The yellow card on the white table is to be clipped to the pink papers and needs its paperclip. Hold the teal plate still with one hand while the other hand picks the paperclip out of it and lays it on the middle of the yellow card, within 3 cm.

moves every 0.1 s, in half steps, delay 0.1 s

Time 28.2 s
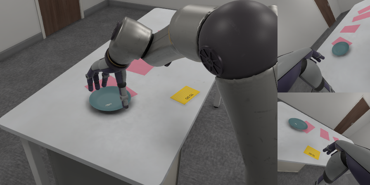C535 R579629474500600499438501578106t516488636i528615637m505616638r482616634 L478612412500600501563501423106t517512636i528385637m505384638r482384634

hold
Rt508504501i500504499m500501500
Rt541529501i502517492m500512499r500505499
Rt563562485i503527485m500527494r498516494
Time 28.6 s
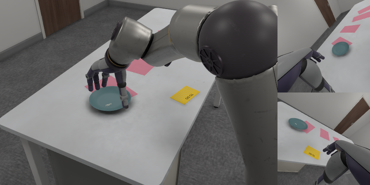C535 R579629474500600499438501578106t519489636i528616637m505616638r482616634 L478612412500600501563501423106t517512636i528385637m506384638r482384634

Rt552588463i504536472m500541482r497526488
Rt508593449i503525478m500538477r496535478
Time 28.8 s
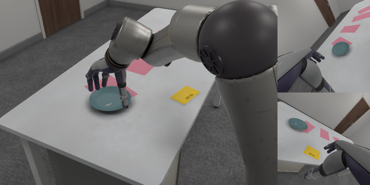C535 R579629474500600499438501578097t560517635i530632629m505630636r482623632 L478612412500600500563501423106t517512636i528385637m506384638r482384634

Rt483563462m500520486r497526480
Rt478530483m500508492r499510491
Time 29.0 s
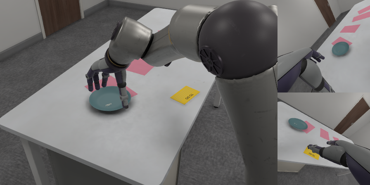C535 R579629474500600499438501578058t587582601i533654611m506658622r479645621 L478612412500600500563501423106t517512636i528385637m505384638r482384634

Rt487509497r500501499
Rt493497506i499492509m500480515r501490509
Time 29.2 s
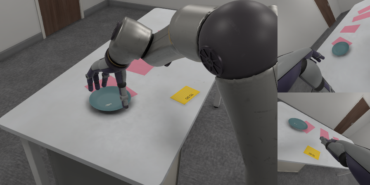C535 R579629474500600499438501578035t569609584i533657608m506665616r478657610 L478612412500600500563501423106t517512636i528385637m506384638r482384634

Rt490488514i498484515m500417526r506439525
Rt483481517i497472522m500374486r510388500
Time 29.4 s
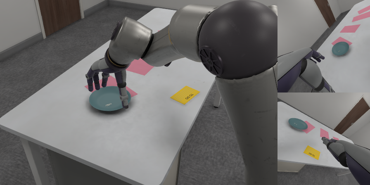C535 R579629474500600499438501578031t563611586i533655610m506661619r479654614 L478612412500600500563501423106t517512636i528385637m506384638r482384634

Rt475480513m500394450r509392464
Rt481488506r505436444
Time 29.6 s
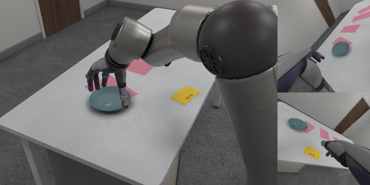C535 R579629474500600499438501578000t554599599i531640624m506579639r485589636 L478612412500600500563501423106t517512636i528385637m506384638r482384634

Ri499494503r501479467
Rt499497500i500498501m500498491r500496489
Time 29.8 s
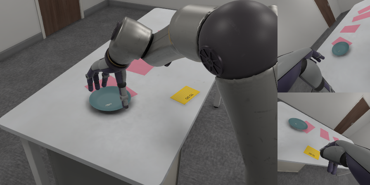C535 R579629474500600499438501578000t538589604i530628632m506530593r489530595 L478612412500600500563501423106t517512636i528385637m505384638r482384634

Ri500498500r500499492
Ri500499500 Lm500501500
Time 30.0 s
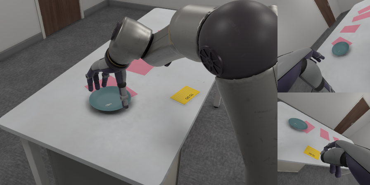C535 R579629474500600499438501578000t536588604i530626633m506528586r489526584 L478612412500600500563501423106t517512636i528385637m506384638r482384634

Rt500499500i500499500 Lm500519500r501510502
Lm500542495r504541499
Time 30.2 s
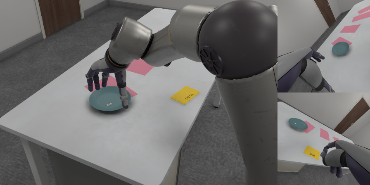C535 R579629474500600499438501578000t537586604i529625632m505528584r489525579 L478612412500600500563501423106t517512636i528385637m505385638r482384634

Lm500563476r506568479
Li500501500m500557461r505566459
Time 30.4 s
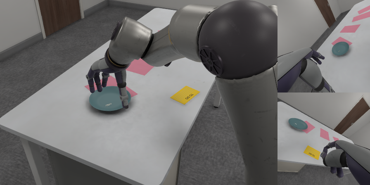C535 R579629474500600499438501578000t536586604i529624633m505528584r489525578 L478612412500600500563501423100t517512636i528385637m506406638r484401636

Lr503538464
hold
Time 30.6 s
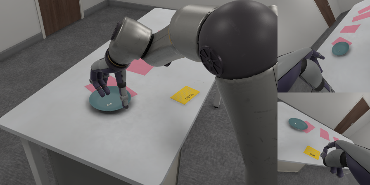C535 R579629474500600499438501578000t536586604i529624633m506528584r489525577 L478612412500600500563501423078t516512636i528386637m505451616r488453615

Lr500505490
Li500501500m500501499r500504492
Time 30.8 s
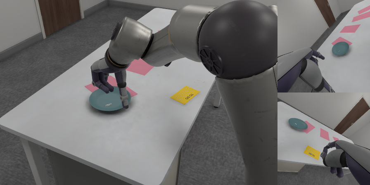C535 R579629474500600499438501578000t536586604i529624633m505528584r489525577 L478612412500600500563501423072t517512636i528386637m506462601r489465598

R488502502500502500500 L495502510t500495501i499506501
R470506504501504502500 L488504526i499506501r500501497
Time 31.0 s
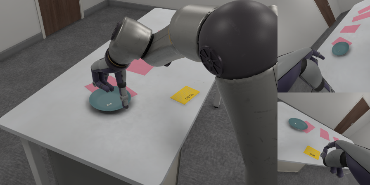C535 R579629474500600499438501578000t536586604i529624633m506528584r489525577 L478612412500600500563501423071t517512636i528386637m505463599r489468591

R445514507501506504500 L480510545500498500500t500492501i499507501
R428518507502508506500 L475514560502498499500t500494500i500506500
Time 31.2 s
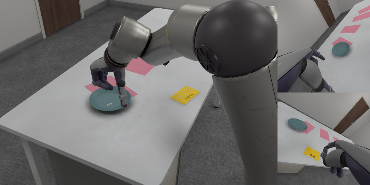C535 R576629474500600499439500579000t536586604i529624633m505528584r489525577 L476612414500600500563500423065t517508637i528391638m505464599r489470589

R412522504503510508500 L470520572501498497500t500490500i499510500
R404524500503512509500 L471522578501496497500t500489499i499511498
